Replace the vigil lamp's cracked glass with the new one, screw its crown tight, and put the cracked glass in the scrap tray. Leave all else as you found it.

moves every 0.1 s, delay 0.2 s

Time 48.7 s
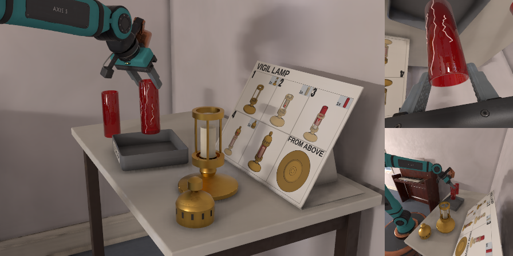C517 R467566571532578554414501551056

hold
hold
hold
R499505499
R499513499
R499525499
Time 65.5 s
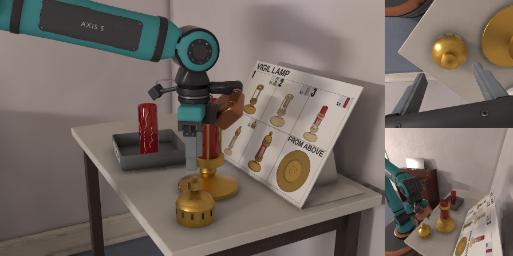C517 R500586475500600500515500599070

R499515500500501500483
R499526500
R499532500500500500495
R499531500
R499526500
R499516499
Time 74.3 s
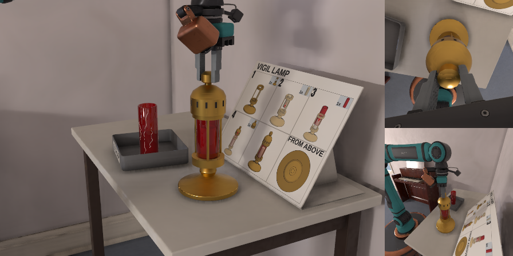C517 R507551514500600500578500437031

hold
hold
R499499499500500500515
R499499499500500500514
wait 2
R499499500500495500500
R499499500500475500500
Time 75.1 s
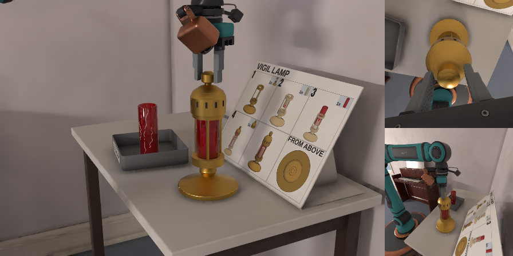C517 R507551514500600500578500438045

R500500500500453500500
R500500500500437499500
R500499500500431499500
R499498500500429499500
R498498499500429500500
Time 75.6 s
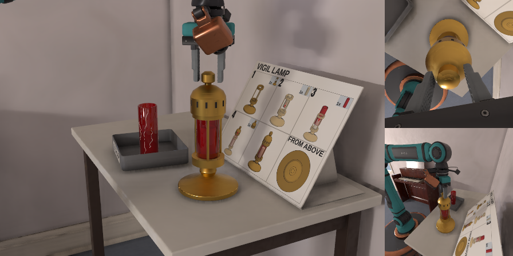C517 R508551514500600500599500485045

R498499499500429500500
R499499499500429500500
R499499499500429500500
R499498499500429500500
R499499499500429500500
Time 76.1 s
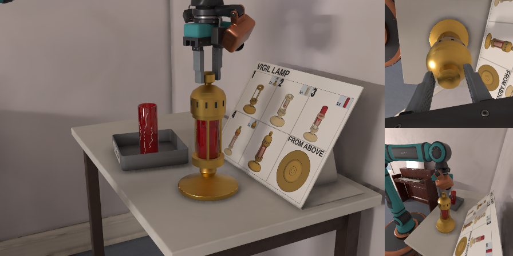C517 R508551514500600500555500583045

R499499500500429500500
R499499500501429500500
R499499500501429500500
R499499499501429500500
R499499499500429500500
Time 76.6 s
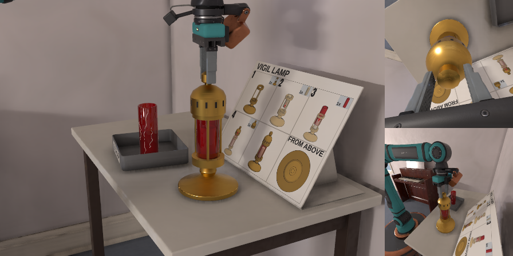C517 R507551514500600500466500594045

R499499499500429500500
R499499499500429500500
R500499499500429500500
R500499500500429500500
R500499500500429500500
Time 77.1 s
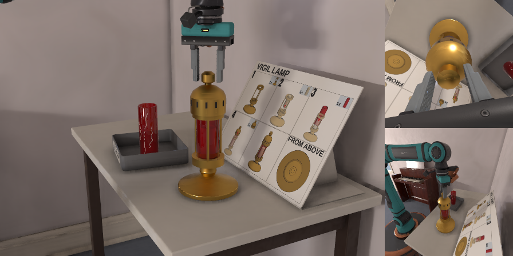C517 R507551514500600500402500519045

R499499500500429500500
R499498499500429500500
R499498499500429500500
R499499499500429500500
R499499500499431500500
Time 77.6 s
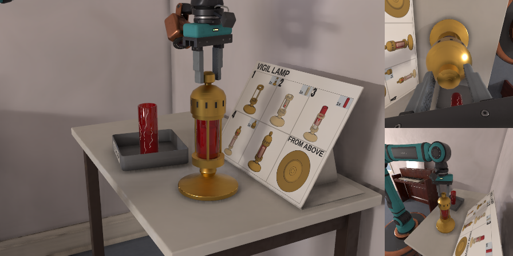C517 R508551514500600500433500426045

R499499500499441500500
R499499500499455500500
R499499499500473500500
hold
hold
